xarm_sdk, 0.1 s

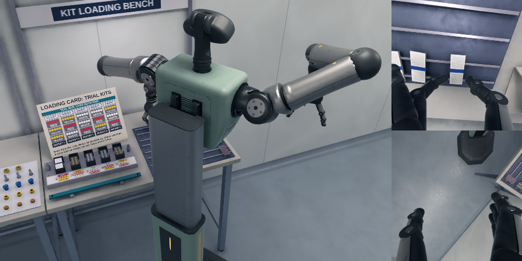R 411 -314 399, 0 0 -100, 0 100 0, 126, tips 0 -75 145, 23 74 147, 0 74 147, -23 74 147. L 364 527 56, 0 0 -100, -84 55 0, 33, tips 0 26 145, 23 -103 129, 0 -25 146, -23 -103 129. Base. Camera -956 -644 1312, 67 44 -60, 56 -83 1
right.set_servo_cartesian([410.8, -313.6, 398.9, 180.0, -0.1, 180.0])
right.set_gripper_position(850)
right.move_thumb(0.0, -75.3, 145.1)
right.move_index(23.0, 73.6, 146.7)
right.move_middle(0.0, 73.6, 146.7)
right.move_ring(-23.0, 73.6, 146.7)
left.set_servo_cartesian([364.2, 527.1, 56.2, -180.0, 0.0, -123.3])
left.set_gripper_position(221)
left.move_thumb(0.0, 25.7, 144.8)
left.move_index(23.0, -102.7, 129.2)
left.move_middle(0.0, -24.7, 146.4)
left.move_ring(-23.0, -102.7, 129.1)
base.move(0.0, 0.0, 0.0)

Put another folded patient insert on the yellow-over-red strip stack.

right.set_servo_cartesian([411.3, -313.4, 398.8, 180.0, 0.0, 180.0])
left.set_servo_cartesian([365.1, 525.9, 44.4, -180.0, 0.0, -123.3])
left.move_thumb(0.0, 25.5, 144.7)
left.move_index(23.0, -103.1, 129.1)
left.move_middle(0.0, -24.0, 146.2)
left.move_ring(-23.0, -101.8, 129.8)
base.move(0.2, 0.0, 0.0)
